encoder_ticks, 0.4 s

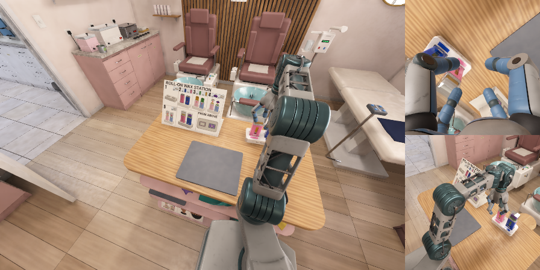R joints -23 24 15 80 0 85 -97, 606 56 1102, 1 0 -100, -9 100 0, 68, tips 0 -43 157, 43 0 157, 0 44 157, -42 0 157. Torso joints 595. Base. Camera 14 188 1566, 64 21 -74, 31 -95 0
1789,2320,2218,2956,2050,3010,949,68,0,-43,157,43,0,157,0,44,157,-42,0,157,595,0,0,2048

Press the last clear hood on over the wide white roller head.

1788,2320,2202,2973,2064,3016,936,68,0,-44,157,43,0,157,0,43,157,-43,0,157,595,0,0,2048
